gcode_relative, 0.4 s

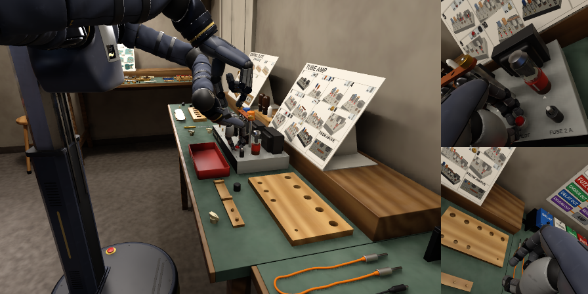R 461 -329 312, 0 0 -100, 100 0 0, 6, tips 15 32 124, 15 62 125, 6 43 74, -10 40 66, -21 39 60. L 512 4 69, 9 6 -99, -86 -50 -10, 6, tips 8 -39 123, 24 -63 125, 6 -57 124, -10 -40 61, -21 -39 55. Base. Camera 401 -915 450, 5 92 -38, 100 -6 0

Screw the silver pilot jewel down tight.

T1 G91 G1 X0.0 Y0.0 Z0.0 A0.0 B0.0 C0.0 S6.2
T2 G91 G1 X0.4 Y0.0 Z0.1 A0.0 B0.0 C0.0 S35.1
T2 M100 (thumb) 3.6 11.5 -0.8
T2 M100 (index) 0.5 -3.3 -0.1
T2 M100 (middle) 0.0 -4.0 -0.1
T2 M100 (ring) 0.0 -0.9 3.3
T2 M100 (little) 0.9 -0.1 1.4
M100 (base) 0.1 0.0 0.0
